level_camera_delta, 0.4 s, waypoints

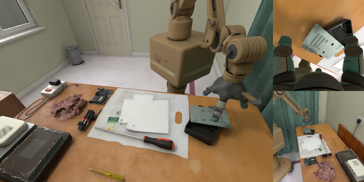R 295 395 372, 0 100 0, -99 0 15, 133, tips 0 -80 120, 70 40 120, -70 40 120. Camera 508, -6 62 78, 100 10 0

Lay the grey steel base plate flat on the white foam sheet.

R502513500499516500500
